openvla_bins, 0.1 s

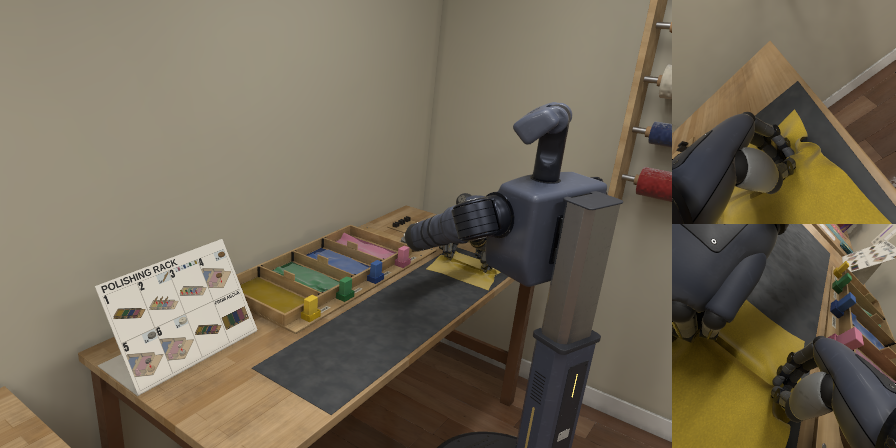R 444 127 2348, -4 92 38, -65 26 -72, 0, tips 18 39 122, 23 52 123, 6 43 123, -10 43 56, -22 42 51. L 561 172 2262, -4 93 37, -65 26 -71, 0, tips 19 -44 121, 23 -58 123, 5 -47 125, -10 -42 56, -22 -42 51. Base. Camera 1009, 4 -93 -38

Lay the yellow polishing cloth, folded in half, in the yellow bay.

128 127 128 129 129 127 0 128 128 128 128 128 128 128 129 128 128 128 128 128 128 128 129 127 127 129 129 127 0 128 128 128 128 128 128 128 127 128 128 128 128 128 128 128 128 128 128
